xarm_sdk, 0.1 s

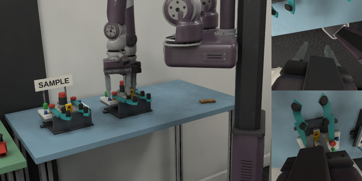R 365 -99 109, 0 1 -100, 64 77 1, 21. L 300 182 180, 1 0 -100, -87 -50 -1, 60. Base. Camera -185 1296 527, 34 -90 -27, -94 -34 -5
right.set_servo_cartesian([364.6, -98.8, 108.8, 179.5, 0.0, 140.3])
right.set_gripper_position(189)
left.set_servo_cartesian([299.8, 181.6, 180.0, -179.7, -0.4, -60.1])
left.set_gripper_position(541)
base.move(0.0, 0.0, 0.0)

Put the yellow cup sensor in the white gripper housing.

right.set_servo_cartesian([364.7, -99.2, 104.1, 179.6, 0.0, 140.3])
right.set_gripper_position(0)
left.set_servo_cartesian([299.8, 181.4, 180.0, -179.7, -0.4, -60.1])
